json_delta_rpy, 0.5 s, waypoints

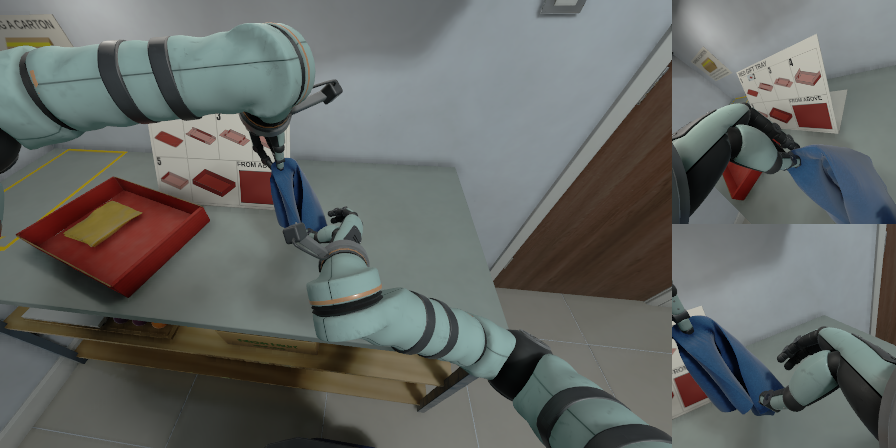R 478 86 985, 55 67 -50, 77 -63 0, 40, tips 13 13 105, 18 66 105, 3 66 105. L 549 176 1061, 12 -6 -99, -64 -77 -4, 0, tips 12 -29 106, 19 -42 105, 2 -41 106. Base. Head 8 36. Camera 178 13 1312, 67 11 -73, 14 -99 -3

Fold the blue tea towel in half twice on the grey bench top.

{"right": {"position": {"x": 0.4, "y": 1.0, "z": -1.3}, "rotation": {"roll": 0.1, "pitch": 0.3, "yaw": 0.0}, "thumb": {"thumb_x": 0.0, "thumb_y": 0.4, "thumb_z": -0.8}, "index": {"index_x": 0.0, "index_y": 0.2, "index_z": -0.3}, "middle": {"middle_x": 0.0, "middle_y": -0.5, "middle_z": 0.0}}, "left": {"position": {"x": 0.0, "y": 0.2, "z": 0.1}, "thumb": {"thumb_x": 3.1, "thumb_y": -23.1, "thumb_z": -9.0}, "index": {"index_x": -3.5, "index_y": 13.5, "index_z": -6.3}, "middle": {"middle_x": 2.4, "middle_y": 6.0, "middle_z": -3.8}}, "base": {"forward": 0.0, "left": -0.1, "turn_left": 0.0}}
